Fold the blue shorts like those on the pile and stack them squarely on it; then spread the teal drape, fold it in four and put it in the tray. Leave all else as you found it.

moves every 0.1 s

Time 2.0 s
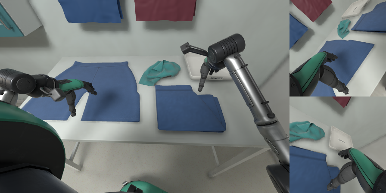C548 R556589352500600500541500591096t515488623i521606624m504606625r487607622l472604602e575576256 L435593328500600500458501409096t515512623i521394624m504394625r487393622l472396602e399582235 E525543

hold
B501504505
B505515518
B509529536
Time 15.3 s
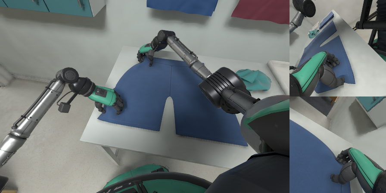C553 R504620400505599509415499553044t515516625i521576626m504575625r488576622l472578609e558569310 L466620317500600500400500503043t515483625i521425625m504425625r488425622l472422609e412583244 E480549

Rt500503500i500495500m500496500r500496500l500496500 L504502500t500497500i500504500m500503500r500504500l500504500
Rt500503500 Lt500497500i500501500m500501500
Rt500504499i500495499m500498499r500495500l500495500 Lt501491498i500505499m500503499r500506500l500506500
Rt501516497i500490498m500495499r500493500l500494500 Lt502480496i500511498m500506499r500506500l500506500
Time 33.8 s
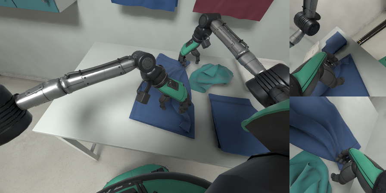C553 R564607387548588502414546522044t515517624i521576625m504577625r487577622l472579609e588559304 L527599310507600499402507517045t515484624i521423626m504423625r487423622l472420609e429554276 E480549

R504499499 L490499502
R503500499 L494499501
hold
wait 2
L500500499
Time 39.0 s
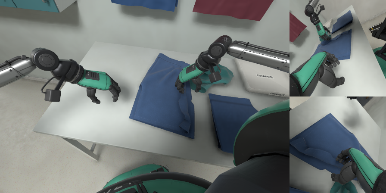C554 R553607338537593497410537523044t515517624i521576625m504577625r487577622l472579609e617537280 L465598316500600500403500474045t515484624i521423626m504423625r487423622l472420609e388548248 E480549

R511501489
R510501488
R511501488
R510502488
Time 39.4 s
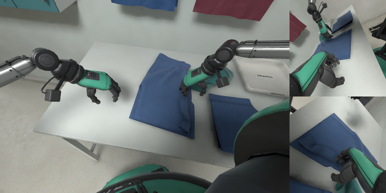C554 R558608333538593497410537523044t515517624i521576625m504577625r487577622l472579609e616517280 L465598316500600500403500474045t515484624i521423626m504423625r487423622l472420609e389548248 E480549

R510502488
R509502487
R509501487
R508501486
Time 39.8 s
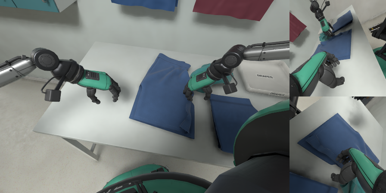C554 R561608329537593497410537523044t515517624i521576625m504577625r487577622l472579609e615508278 L465598316500600500403500474045t515484624i521423626m504423625r487423622l472420609e388548248 E480549

R507501486
R506502485
R505502486
R505502487
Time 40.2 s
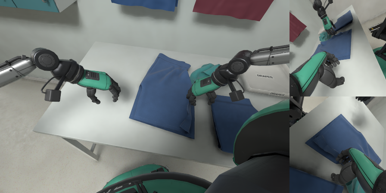C554 R564609323537593497410537523044t515517624i521576625m504577625r487577622l472579609e614502276 L465598316500600500403500474045t515484624i521423626m504423625r487423622l472420609e388548248 E480549

R504501490
R502500492
hold
hold
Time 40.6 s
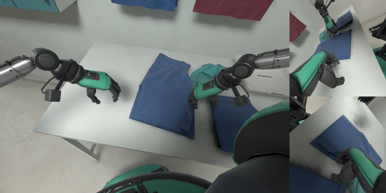C554 R565609320537593497410537523044t515517624i521576625m504577625r487577622l472579609e613499274 L465598316500600500403500474045t515484624i521423626m504423625r487423622l472420609e388548248 E480549

hold
R498497498
R495494497
R491490495
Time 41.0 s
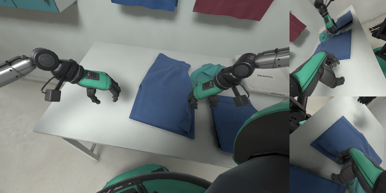C554 R564608319537593497410537523044t515517624i521576625m504577625r487577622l472579609e613499274 L465598316500600500403500474045t515484624i521423626m504423625r487423622l472420609e388548248 E480549

R487489495
R484490494499500500500e497496503
R481494495498500501500
R477498496497501502500
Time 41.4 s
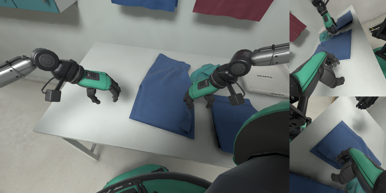C553 R558605317537593496410537522044t515517624i521576625m504577625r487577622l472579609e613498275 L465598317500600501404500474045t515484624i521423626m504423625r487423622l472420609e389548248 E480549

R473501497496502503500
R473502497496502503500
R475503498496502503500
R483506497497502502500
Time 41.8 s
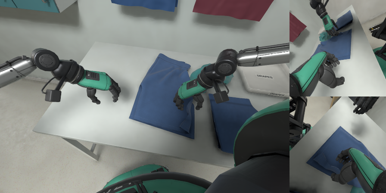C553 R548606316534594490409535522044t515517624i521576625m504577625r487577622l472579609e614508280 L465598316500600500403500474045t515484624i521423626m504423625r487423622l472420609e388548248 E480549

R490510497497501502500
R496517496
R499522497
R505518496
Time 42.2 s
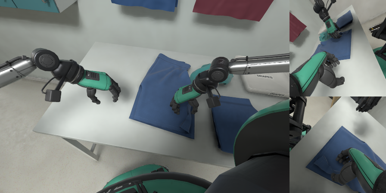C553 R545612314532594487409534522044t515517624i521576625m504577625r487577622l472579609e616517282 L465598316500600500403500474045t515484624i521423626m504423625r487423622l472420609e388548248 E480549

R511509496
R518502495
R523499493
R523495491
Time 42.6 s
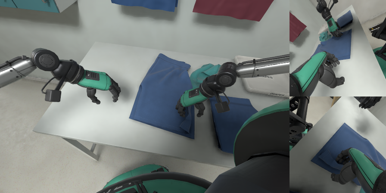C553 R552615312532594487409534522044t515517624i521576625m504577625r487577622l472579609e614509280 L465598316500600500404500474045t515484624i521423626m504423625r487423622l472420609e389548248 E480549

R520491489499500502500
R518492486496499505500
R518495485494499507500
R516499483493499509500
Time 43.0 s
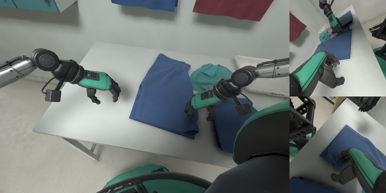C553 R560612306525595483406528520044t515517624i521576625m504577625r487577622l472579609e614500274 L465598316500600500403500474045t515484624i521423626m504423625r487423622l472420609e389548248 E480549

R513501481492499510500
R510502480492499510500
R508503479493499508500
R506502480496500505500
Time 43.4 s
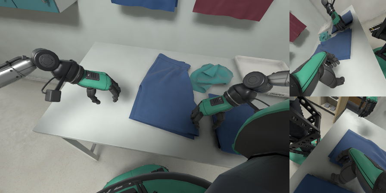C553 R563613298513596474403518517044t515517624i521576625m504577625r487577622l472579609e617501267 L465598316500600500403500474045t515484624i521423626m504423625r487423622l472420609e388548248 E480549

R505501481
R504500485
R503500489
R502500494
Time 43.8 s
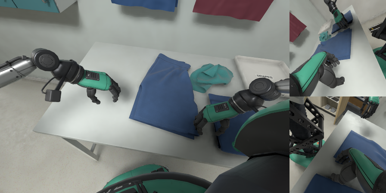C553 R565613292512596473403517517044t515517624i521576625m504577625r487577622l472579609e617499264 L465598316500600500404500474045t515484624i521423626m504423625r487423622l472420609e389548248 E480549

hold
hold
hold
hold
Re504507493
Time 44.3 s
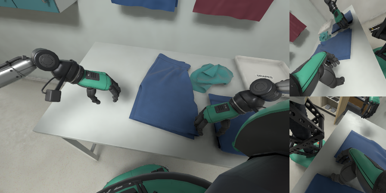C553 R565613292513596473403517517044t515517624i521576625m504577625r487577622l472579609e617499264 L465598316500600500403500474045t515484624i521423626m504423625r487423622l472420609e389548248 E480549

Re508513487
Re509516485
Re508514486
Re507515487
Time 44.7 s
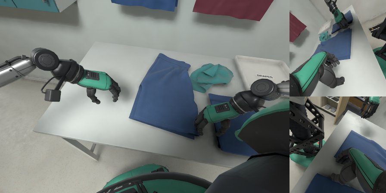C554 R565613292512596473403517517044t515517624i521576625m504577625r487577622l472579609e620504258 L465598316500600500403500474045t515484624i521423626m504423625r487423622l472420609e388548248 E480549

Re507516487
Re506516487
Re506516487
Rt500498500i500502500m500502500r500502500l500502500e505516487 L500500500t500501500i500499500m500499500r500499500l501499500
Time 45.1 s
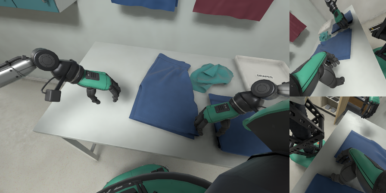C553 R565613292512596473403517517044t515517624i521577625m504577625r487577622l472579609e622510253 L465598316500600500404500474045t515484624i521423626m504423625r487423622l472420609e388548248 E480549

R501497502500502500500t500492500i500508500m500507500r500508500l500507500 L501499503499499500500t500506500i500493500m500493500r500493500l501493500
R501494505501505501500t500487500i500513500m500513500r500513500l501509500 L503500506499497500500t500512500i500488500m500488500r500488500l500489500
R500489510502508501500t500483500i500516500m500516500r501516500l501511498 L506499511499494500500t500516500i500484500m500484500r500484500l500487498
R500486513503511502500t500484500i500517500m500518500r501514499l500512496 L509500515499493499500t500518500i500483500m500482500r500485499l500487496
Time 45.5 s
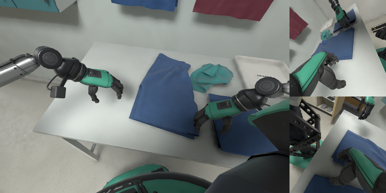C553 R565610295509596474404516524074t515502625i521592625m504592625r487592622l473591609e623512249 L467598319500600499405500469073t515497625i521409626m504409626r487408622l472407608e390548250 E480549

R500484516503514503500t500483499i500513500m500517500r500517500l500510496 L511500518498491499500t500515499i500486499m500482499r500486500l500488494
R500483518503516503500i500508500m500512500e499498484 L513499519498490499500t500512498i500491499l500490495
R499483519503516503500i500505499l499507496 L513499520498490499500i500494499m500493500r500494500
R498484518504516503500i500503499l499506497 L514500520498490499500i500496499r500495500
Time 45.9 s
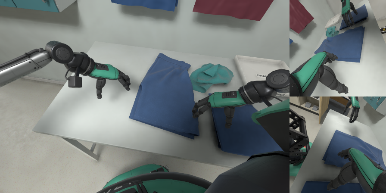C554 R564603302500597477411510545096t515488623i521604625m504606626r487607622l472600605e622510244 L472597327502600496410500456096t515511623i521395625m504394625r487397622l472397603e394548256 E480549

R498486519504516503500 L514500519498490499500t500502500l499498499
R497488519504517503500 L514499518498490499500
R497490519504517503500i500503499 L514499517498489499500
R497491518504516502500 L514500517498489499500
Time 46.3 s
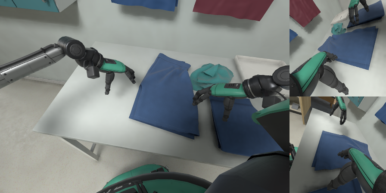C554 R563599310491598483424504565096t515488623i521604625m504606626r487607622l472604602e622509241 L477597334505600493417500444096t515513623i521394624m504393626r487393622l472396602e400548261 E480549

R496494518503516502500 L514500517498490499500
R496497519503516502500 L515499517498490499500e514496512
R495499521503517502500 L516500516499490499500e514495512
R494500522502517500500 L518500516500491498500
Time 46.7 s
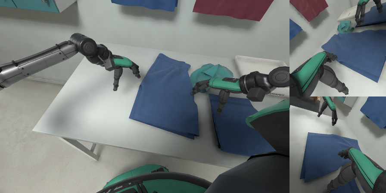C553 R561598318486598489441500580096t515488623i521606624m504606626r487607622l472604602e621505244 L483598341507599491426499433096t515512623i521394624m504393626r487393622l472396602e405547267 E480549

R491501523501517500500e495487528 L519502516500491498500
R488502523501516500500e499498526 L520501516500491498500
R487502524501516501500e503513521 L521502516500492499500
R488502526501517501500e507525517 L522502516500492499500
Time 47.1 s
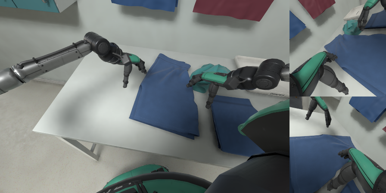C553 R556599328484598493460500591096t515488623i521606624m504606626r487607622l472604602e620504255 L492598348510599492434501425096t515512623i521394624m504393626r487393622l472396602e413547271 E480549

R489504527501518500500e508533517 L523504515500491499500
R488504527501518500500 L522504515500491499500
R487505525501518500500 L521505514500491499500
R488506522501518500500 L519507512500491498500
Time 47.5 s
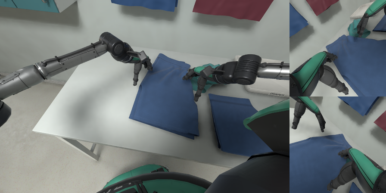C553 R551601338482598498483499599096t515488623i521606624m504606626r487607622l472604602e622516263 L500600354513599493444501417096t515512623i521394624m504393626r487393622l472396602e422548275 E480549

R490506519502517499500 L517507510500491498500
R491507516502517500500 L514508508500491499500
R492509512501517500500 L510509506500492499500
R495510508501517500500 L507510504500492499500
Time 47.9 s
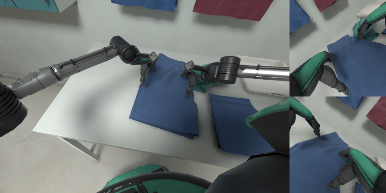C553 R548604344482598503507498600096t515488623i521606624m504606626r487607622l472604602e621525272 L505604357516599494454502411096t515512623i521394624m504393626r487393622l472396602e428549277 E480549

R497516504501513500500 L504517502500494499500
R499525501 L502525501
R500529499 L500529500
R500527499 L500526500e505509498
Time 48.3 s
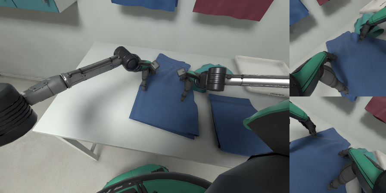C553 R547613345483598506515497599096t515488623i521606624m504606626r487607622l472604602e619530277 L506613358517598495458502409096t515512623i521394624m504393626r487393622l472396602e431553277 E480549

R500517499 L500517499500499500500
R500508499
hold
L500499500
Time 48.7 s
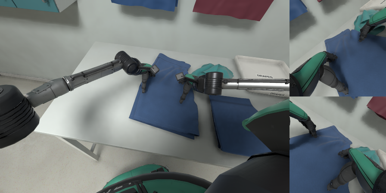C554 R547617345483598506515497599096t515488623i521606624m504606626r487607622l472604602e618532279 L507616358517598495459502409096t515512623i521394624m504393626r487393622l472396602e432554277 E480549

R500499500
R500500500 L500501500
R499503500 L500504500
R499506500 L500506500
R499507500 L501507500
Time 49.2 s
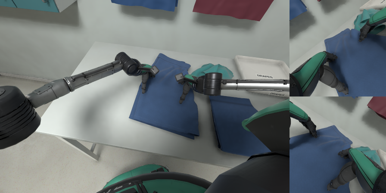C554 R547618345483598506515497599096t515488623i521606624m504606626r487607622l472604602e618533279 L507618358517598495459502409096t515512623i521394624m504393626r487393622l472396602e433555276 E480549

R500507500 L501507500
R500506500 L501507499
R499504500 L500505499
R499504500 L500505499
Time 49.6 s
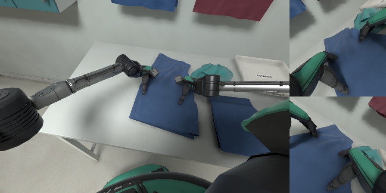C553 R547620346483598506515496599096t515488623i521606624m504607625r487607622l472604602e618534280 L507620358517598495459503409096t515513623i521394624m504393625r487393622l472396602e433556276 E480549

Lm501501500
Rt501500500
R500503500499500500500t501500500
Rm500499500r501500500 L501505499r500500499
Lt500499500m500501500
L501504499
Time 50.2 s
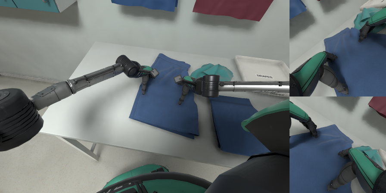C553 R547620346483598506515496599096t515487623i521606624m504607625r488607622l472604602e618534280 L507620358517598496459503409096t515513623i521394624m504393625r488393621l472396602e433556276 E480549

hold
Rr500501499 Lm500502501
Lt501498501r500501501
hold
Rm500499501
